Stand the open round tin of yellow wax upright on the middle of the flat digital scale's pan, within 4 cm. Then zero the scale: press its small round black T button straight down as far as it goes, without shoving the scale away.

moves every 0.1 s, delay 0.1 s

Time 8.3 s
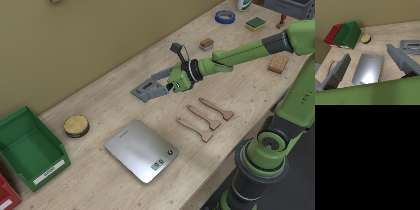C547 R490640401416552514527518595104

hold
R494502500500499499500
R484506501501498497500
R470512501501496494500
R458518501502493490500
R451522502502491488500
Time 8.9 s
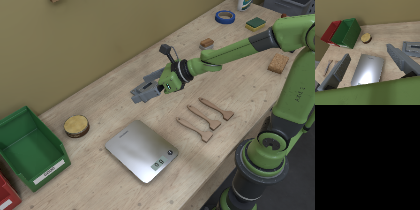C547 R479644401420559510523514596104

R450523503503491488500
R450525503503491487500
R449527502503490487500
R448530502503490487500
R450531502503490487500
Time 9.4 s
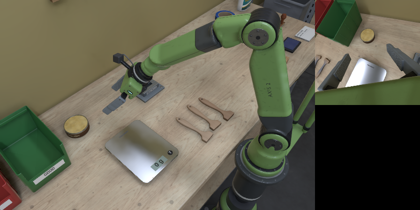C547 R454658402434575501508505600104

R450533503503491487500
R450535504502491487500
R454535504502492488500
R460533504502493491500
R470528504502496494500
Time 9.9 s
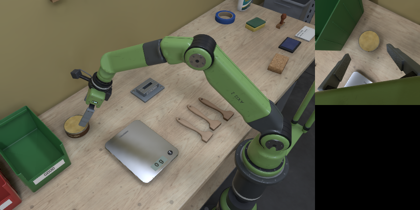C547 R430675403452588496494501600104

R479521503
R488512501
hold
R498500500
hold
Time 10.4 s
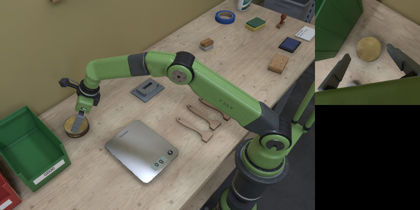C547 R424681404454589497493500600104

R500500500500499500500
hold
hold
R497509501
R495518501
R494525501
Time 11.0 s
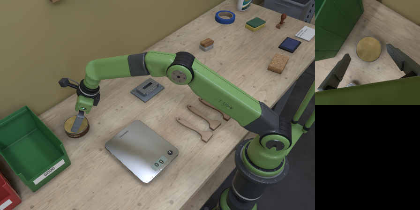C547 R423683404454589496492500600104

R493525501
R495522500
R498517500
hold
R500504500
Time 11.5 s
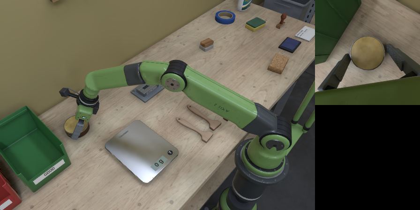C547 R421693404454589496492500600104

hold
hold
R500500500500500500460
R500500500500500500460
R500500500500500500460
R500500500500500500460
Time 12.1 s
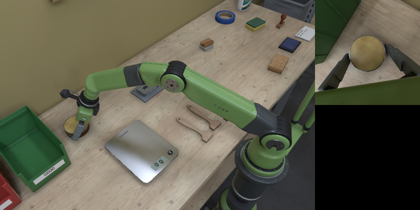C547 R421694404454589496492500600092

R500499500500500500460
R500500500500500500490
R500494500500500500490
R500483500500500500490
R505469497
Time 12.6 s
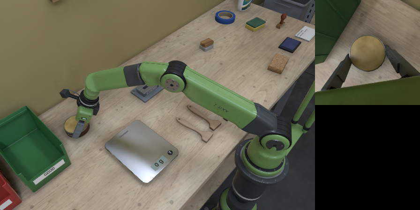C547 R421691404454589496492500600089

R515459493
R529463488500499500500
R545478482500498500500
R555493479500497500500
R559500478
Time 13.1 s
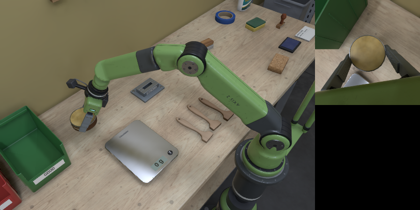C547 R438678398453588495490500599089

R559501479500498499500
R558502478500498499500
R556503478499497499500
R557504478
R551509480500498500500
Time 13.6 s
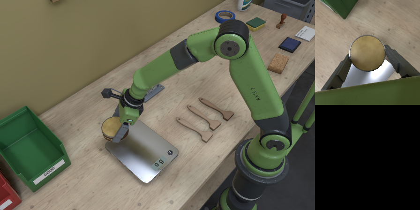C547 R467679387454589493486500599089

R540516483500499500500
R527520488
R516519493
R507514497
R502507500
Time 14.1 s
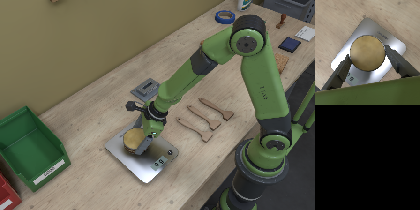C547 R480687382454589493486500599089

R500502500
hold
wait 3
R500500500
R500502500
R500504500
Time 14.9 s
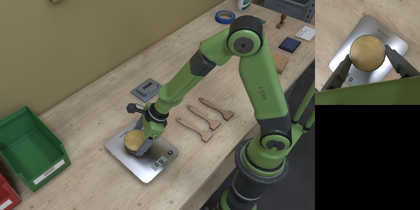C547 R480688382454589493485500599089

R500504500
R500503500
hold
R500501500
R500500500
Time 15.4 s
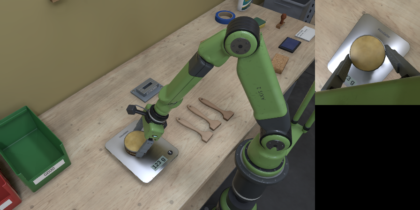C547 R480689382454589493485500599089

hold
hold
hold
hold
hold
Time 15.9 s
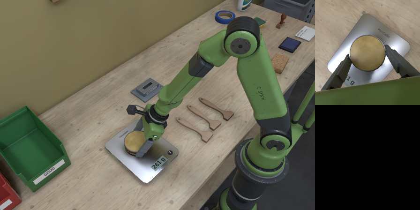C547 R480689382454589493485500599089

R500500500500500500515
hold
hold
hold
hold
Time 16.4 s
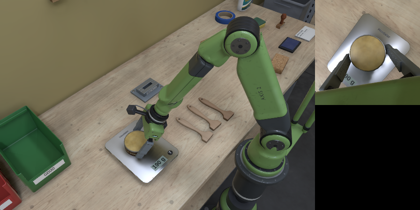C547 R480689382454589493485500599104

hold
hold
hold
R505493501
R510485502
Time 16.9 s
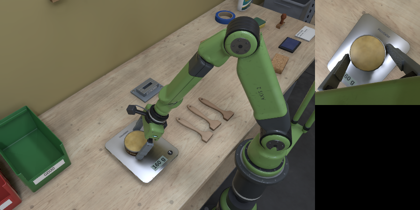C547 R480689382454589493485500599104

R519478499500497498500
R527478495501494496500
R534490489502490494500
R536504483502487493500
R535513481502485492500
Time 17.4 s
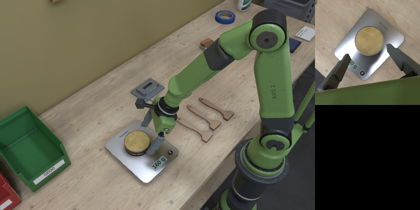C547 R492681379460591490475499597104

R531515483502486492500
R524512487501490494500
R517508490501494496500
R508504495500497498500
R503502498
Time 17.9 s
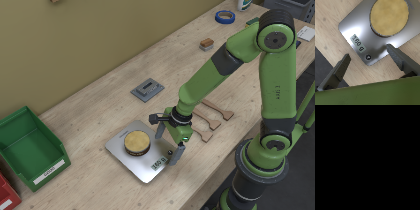C547 R505687373471595487459500591104

hold
hold
R500501500500500500460
R500504500500500500460
R501506500500500500460
R501506500500500500460
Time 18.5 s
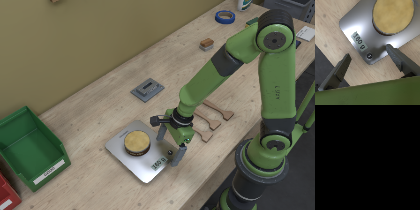C547 R505688372472595486458501591089

R501506500500500500460
R500506500500500500460
R501506500500500500460
R501506500500500500460
R501506500
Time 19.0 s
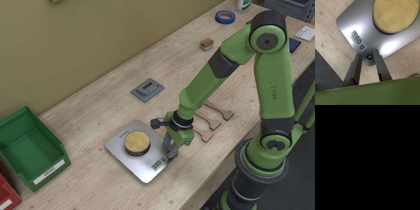C547 R506691372472595486458501591018

R500506500
R500506501
R500506501
R500506501
R500505500
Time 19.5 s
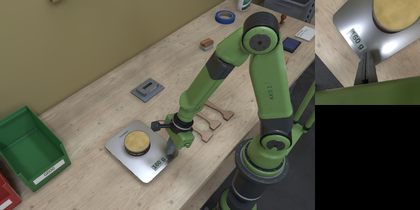C547 R506694373472595486458501591000

R500504500
R500503500
R501504499
R500500500
hold
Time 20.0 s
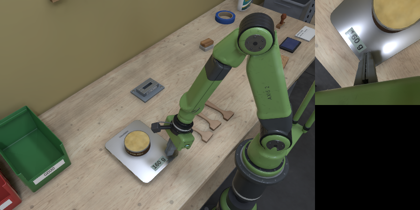C547 R506695373471595486458500591000

hold
hold
hold
hold
R500490499500500500540
R501479499500500500540
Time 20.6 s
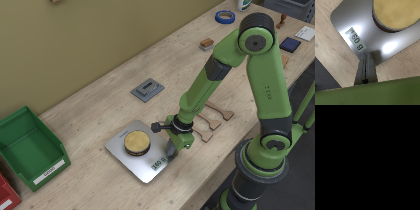C547 R506694373472595486458501591000

R502468500500500501540
R504463501500500502540
R506461502499500503540
R507462503499499503540
R508465503499499503540
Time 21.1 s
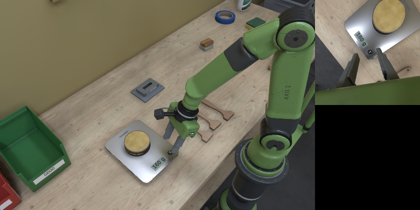C547 R508676373468594485457500590062

R508471504499499502540
R507479503499500502528
R504485503
R502492501
hold
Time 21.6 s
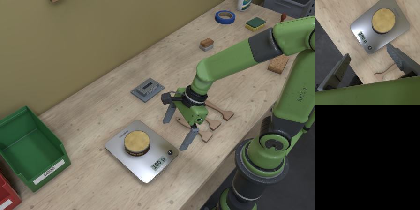C547 R511666375466593484457499590104

hold
hold
hold
hold
hold
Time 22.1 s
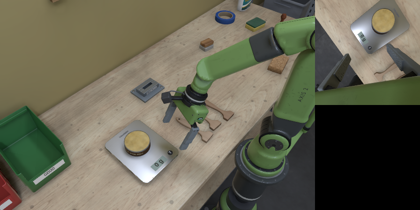C547 R511666375466593484457499590104

hold
hold
hold
hold
hold
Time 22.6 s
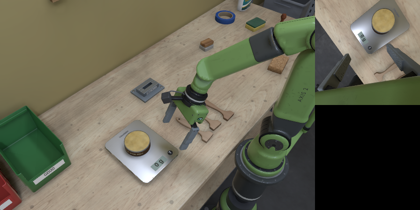C547 R511666375466593484457499590104

done
